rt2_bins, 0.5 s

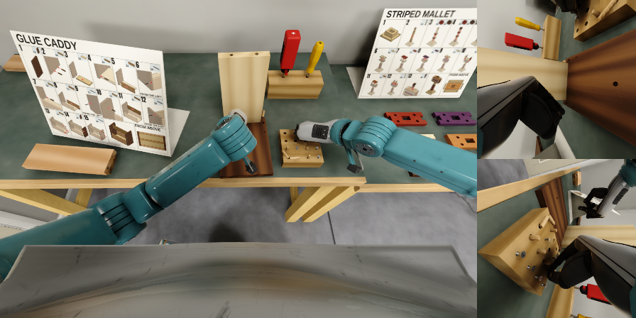R 502 -209 851, 64 -11 -76, 17 99 -1, 0, tips 15 37 123, 16 57 124, 7 44 65. L 476 43 884, 25 48 -84, -89 46 0, 0, tips 21 -44 80, 18 -45 123, 6 -44 74. Base. Head 0 62. Camera 119 0 1384, 47 0 -88, 0 -100 0

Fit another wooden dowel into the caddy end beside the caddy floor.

0 128 127 142 128 128 128 255 128 127 129 127 129 129 128 128 130 128 128 128 128 128 128 255 128 128 128 128 128 128 128 128 128 128 128 128 128 128
